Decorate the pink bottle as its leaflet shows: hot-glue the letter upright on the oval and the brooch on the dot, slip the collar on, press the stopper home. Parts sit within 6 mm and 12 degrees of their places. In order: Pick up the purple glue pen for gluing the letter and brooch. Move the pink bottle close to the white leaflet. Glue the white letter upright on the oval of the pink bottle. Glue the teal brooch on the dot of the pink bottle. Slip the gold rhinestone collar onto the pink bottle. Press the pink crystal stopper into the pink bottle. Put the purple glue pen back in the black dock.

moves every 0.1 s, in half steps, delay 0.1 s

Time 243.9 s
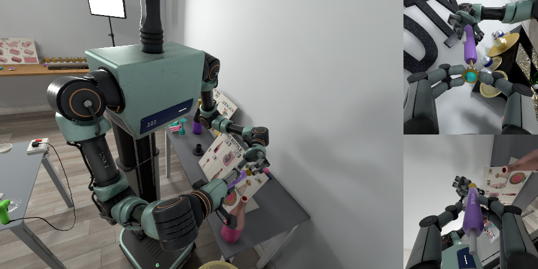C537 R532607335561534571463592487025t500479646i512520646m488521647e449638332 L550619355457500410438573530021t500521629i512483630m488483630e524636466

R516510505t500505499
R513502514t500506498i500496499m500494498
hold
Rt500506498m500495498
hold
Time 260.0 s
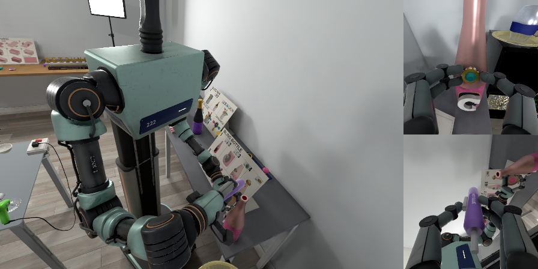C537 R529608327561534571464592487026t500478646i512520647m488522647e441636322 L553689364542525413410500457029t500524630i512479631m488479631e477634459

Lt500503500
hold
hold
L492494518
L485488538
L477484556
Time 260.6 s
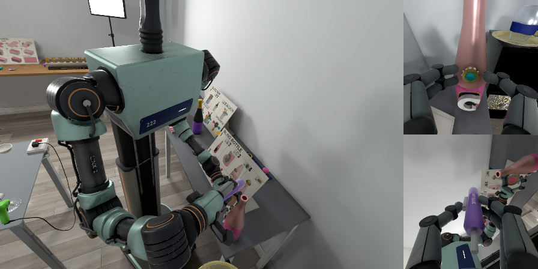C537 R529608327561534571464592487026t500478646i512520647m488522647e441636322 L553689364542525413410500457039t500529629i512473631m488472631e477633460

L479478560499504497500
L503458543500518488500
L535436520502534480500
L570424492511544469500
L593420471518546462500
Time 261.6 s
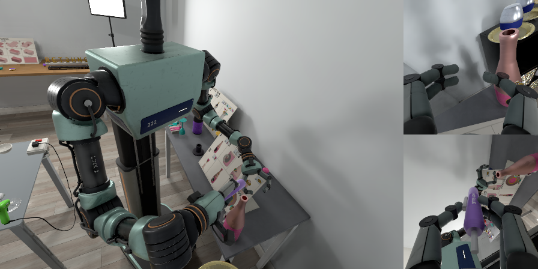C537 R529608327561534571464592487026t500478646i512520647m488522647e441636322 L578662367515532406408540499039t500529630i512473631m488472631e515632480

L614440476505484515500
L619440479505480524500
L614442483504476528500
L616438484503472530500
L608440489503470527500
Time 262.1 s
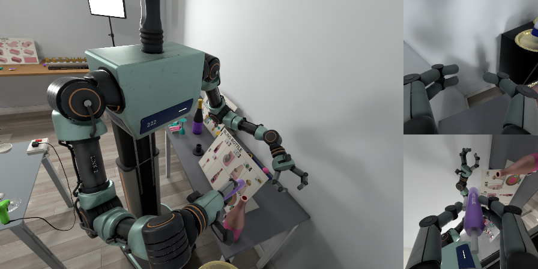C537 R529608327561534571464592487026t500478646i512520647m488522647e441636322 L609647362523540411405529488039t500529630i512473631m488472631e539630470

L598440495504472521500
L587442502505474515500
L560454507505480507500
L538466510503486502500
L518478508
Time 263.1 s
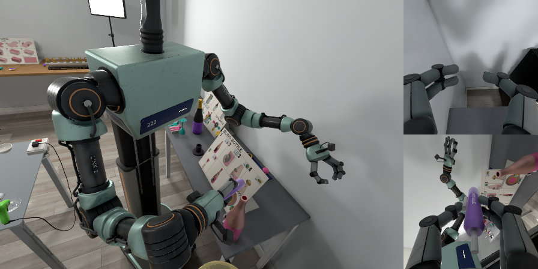C537 R529608327561534571464592487026t500478646i512520647m488522647e441636322 L636631362537548420407513464039t500529630i512473631m488472631e556624459

hold
L496496500
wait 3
Lt500502502i500498502m500499502
Lt500510510i500488510m500489510
Lt500523516i500471516m500472516
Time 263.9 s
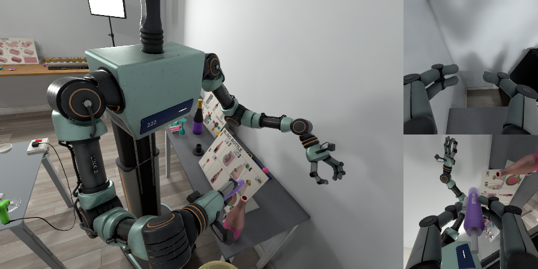C537 R529608327561534571464592487026t500478646i512520647m488522647e441636322 L636631362537548420407513464042t500530631i512471632m488471633e556624459

Lt500537514i500465513m500466513
Lt500534506i500471506m500471506
Lt500522500i500485501
Lt500510498i500490499m500490499
Li500495499
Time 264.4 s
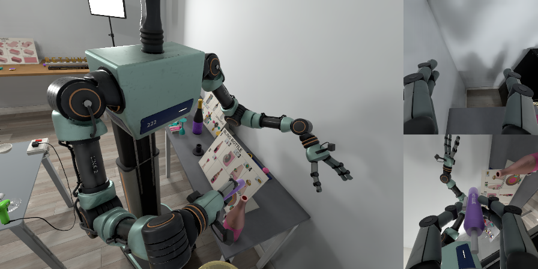C537 R529608327561534571464592487026t500478646i512520647m488522647e441636322 L636631362537548420407513464126t500573646i512430648m488430648e556624459

Lm500497499
B497501499
B489505495
B478510490
B466516485
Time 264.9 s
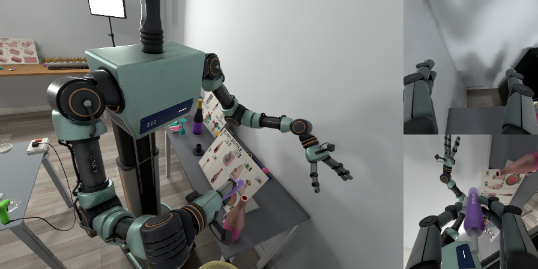C537 R527608328562534571463592488026t500478646i512520647m488522647e440636324 L635631362536548420407513465126t500575645i512426647m488426647e555624460

B455521481
L492494514 B448524478
B442527475
Rt500507498i500497500m500495499 B440528474
B438529473
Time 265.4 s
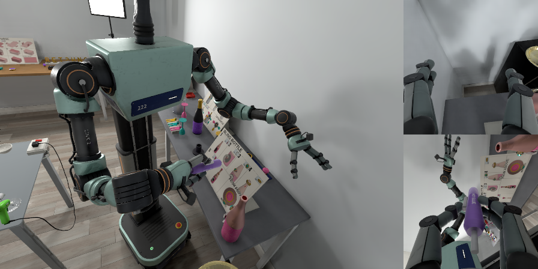C537 R509607350567534566463592490026t500478646i512520647m488522647e424636348 L619630376530548418405513472126t500575645i512426647m488426647e549623477

B443527475
B447525477
B453522480
B463517484
B475512489
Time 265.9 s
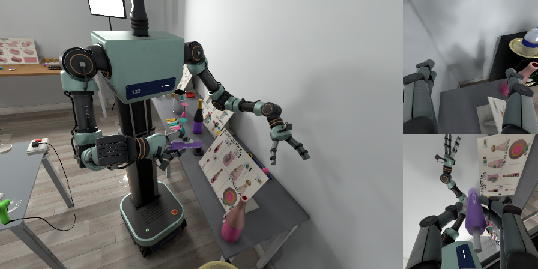C537 R493607374572534560462592493026t500478646i512521648m488522647e407636381 L604630390523548415403513480126t500575645i512426647m488426647e542624497

B487506494
hold
hold
hold
hold
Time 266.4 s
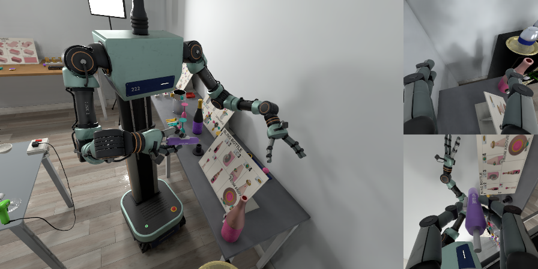C537 R490608377573534559462592494026t500478646i512521648m488522647e403636388 L602631392522548415402513482126t500575645i512426647m488426647e540624502

hold
hold
hold
hold
hold
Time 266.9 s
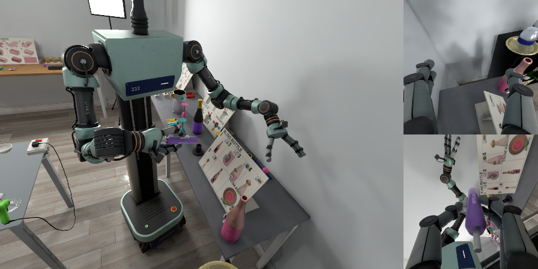C537 R490608378573534559462592494026t500478646i512521648m488522647e403636388 L602631393522548415402513482126t500575645i512426647m488426647e541624502

Rt500506498i500495498
L498500506501498503500t500495500i500505500m500505500
L500516519505494508500t500488500i500512500m500512500
L502536535510486519500t500488500i500511500m500511500
L505556557517476530500t500490499i500511499m500510499
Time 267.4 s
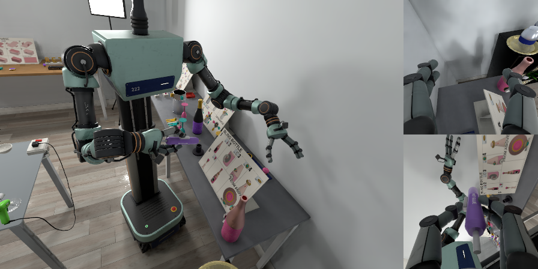C537 R490608378573534559462592494026t500478646i512521647m488522647e403636388 L602633394522551417403509479115t500567646i512435647m488435647e541623503

L505566574525468537500t500493500i500511500m500511500
L504574595530462541500t500494500i500511500m500511500
L503574603532458541500t500494500i500512500m500512500
L505578610532452541500t500494500i500510500m500511500
L504576606531450539500t500493500i500505500m500504500
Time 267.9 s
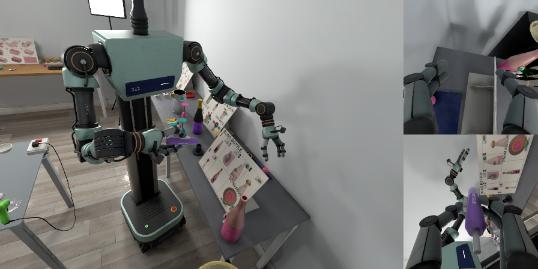C537 R490608378573534559462592494026t500478646i512521647m488522647e403636388 L603652417524576439416485449086t500555646i512452647m488452647e541620514

L503576603531450532500t500492500i500503500m500504500
L503578605531450526500t500497500i500501500m500501500
L500578606530450517500t500501500i500504500m500504500
L499578608530448511500t500498500i500501500m500501500
L499574610530446506500t500495500
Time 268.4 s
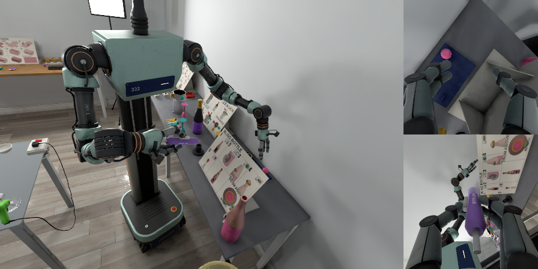C537 R490608378573534559462592494026t500478646i512521647m488522647e403636388 L604674445523593472451486414075t500550646i512457647m488457647e540618522

L501570611525444502500t500497500i500501500m500502500
L504566614518440502500t500497500i500503500m500503500
L509564618512434502500t500499500i500501500m500501500
L514560620506428502500t500498500i500499500m500498500
L515558612500430500500m500498500
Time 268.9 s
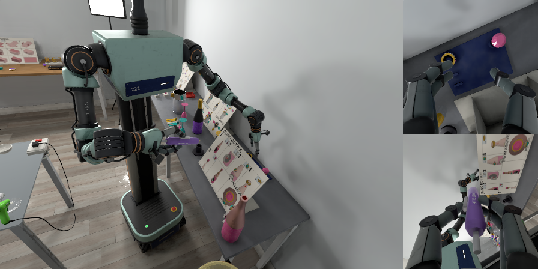C537 R490608378573534559462592494026t500478646i512521647m488522647e403636388 L606692475526597502504501400069t500545646i512459647m488459647e536618528

L514560592498444499500
L508562567498458499500
L501558532498478499500
L498556510
L499546497501500498500
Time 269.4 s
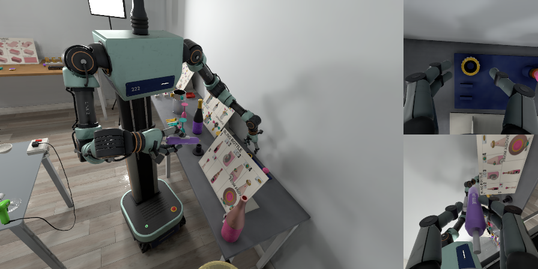C537 R490608378573534559462592494026t500478646i512521647m488522647e403636388 L608708493523597510541500409069t500544646i512458647m488457647e534619528

L496536499
L496518499
L497506501
hold
hold
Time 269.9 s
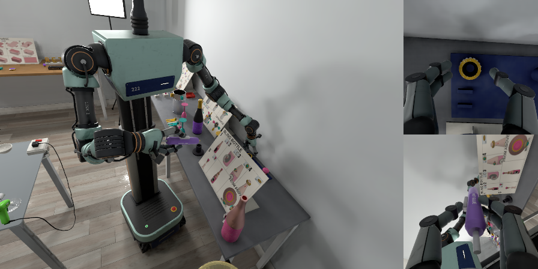C537 R490608378573534559462592494026t500478646i512521647m488522647e403636388 L608715493524597510541500409069t500544646i512458647m488457647e532623523

L496506499
L494518498
L494530498
L496534499501500498500
L496530499
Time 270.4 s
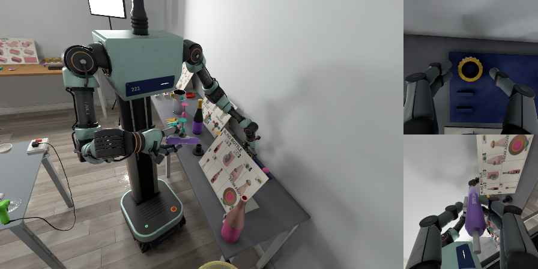C537 R490608378573534559462592494026t500478646i512521647m488522647e403636388 L608720492524597510541500409069t500544646i512458647m488457647e532625520

L496522501
L497510501
hold
hold
L497502501
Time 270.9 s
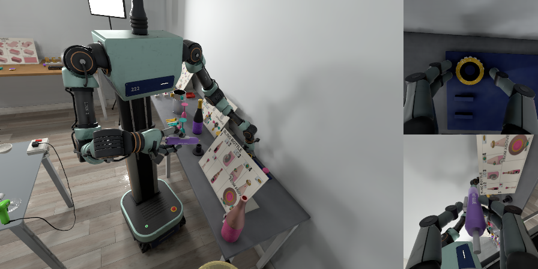C537 R490608378573534559462592494026t500478646i512521647m488522647e403636388 L608723492524596511541500409070t500544646i512458647m488457646e532627516

Lt500496500i500504500m500504500
Lt500495500i500505500m500505500
Lt500495500i500505500
Lt500495500i500505500m500505501
Lt500495500i500505500
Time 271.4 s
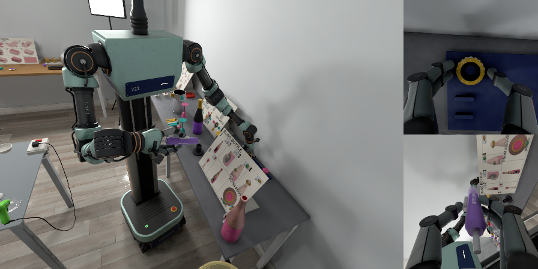C537 R490608378573534559462592494026t500478646i512521647m488522647e403636388 L607723492524596511541501409062t500539646i512462647m488458646e532627516

Lt500495500i500505500
Lt500495500i500505500m500501500
Lt500495500i500505500
Lt500495500i500505500
Lt500497499i500502499m500503500
Lt500494498i500506499m500507500
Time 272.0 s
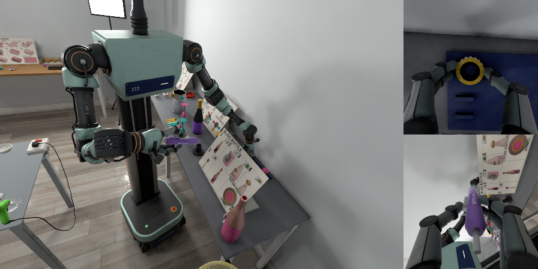C537 R490608378573534559462592494026t500478646i512521647m488522647e403636388 L607723492524596511541501409053t500532646i512468647m488458646e532627516

Lt500490497i500509498m500511499
Lt500490498i500510498
Lt500490498i500511498m500511500
Lt500490498i500513497m500507500
Lt500490498i500514497m500505500
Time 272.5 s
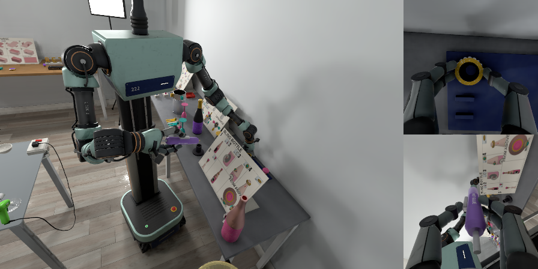C537 R490608378573534559462592494026t500478646i512521647m488522647e403636388 L607724492524596511541501409047t500530645i512467647m488464646e532627516

hold
L498498499t500490498
L498486499
L500468500
L499446497
L497432486501504503500
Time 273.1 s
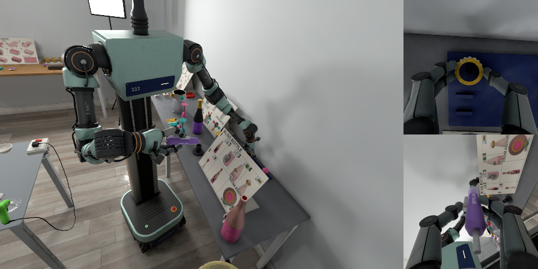C537 R490608378573534559462592494026t500478646i512521647m488522647e403636388 L608720492524596511541500409046t500530645i512468647m488465646e531626518

L490424456504510506500
L487420425505516508500
L485420401507518511500
L485420393506520513500
L487418393502518513500
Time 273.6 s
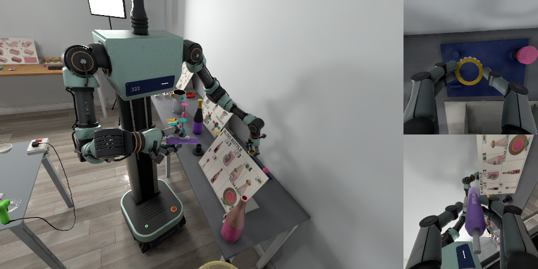C537 R490608378573534559462592494026t500478646i512521647m488522647e403636388 L605701476519597512530506405046t500530645i512468647m488465646e534624519

L487414395497516514500
L488412398493512512500
L490414399489510513500
L490414399485510512500
L489412396483510513500
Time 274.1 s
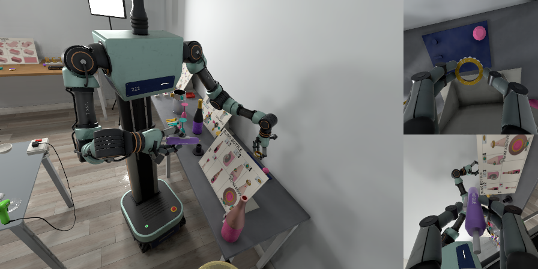C537 R490608378573534559462592494026t500478646i512521647m488522647e403636388 L603679449509599505517503402046t500530645i512468647m488465646e539625502

L485416399480514514500
L480416397478518513500
L473422397477524511500
L466426394478530509500
L457434395479538505500
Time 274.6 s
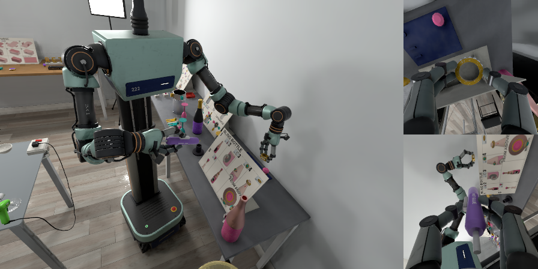C537 R490608378573534559462592494026t500478646i512521647m488522647e403636388 L599658421498599486501486401046t500530645i512468647m488465646e544621484

L448442396480546501500
L440450395480556497500
L434454393481564493500
L431460396483572488500
L425462394483580481500
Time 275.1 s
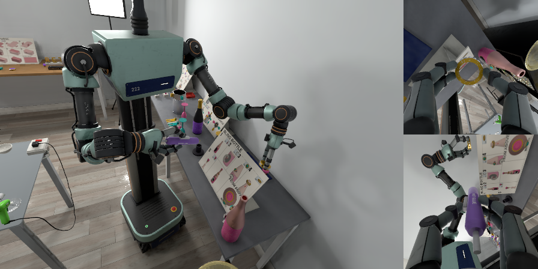C537 R490608378573534559462592494026t500478646i512521647m488522647e403636388 L585645393489596473456471415046t500530645i512468647m488465646e540618465

L424468398485588476500
L423472402487594470500
L426476412489596466500
L427482420491594467500
L433496431494588468500
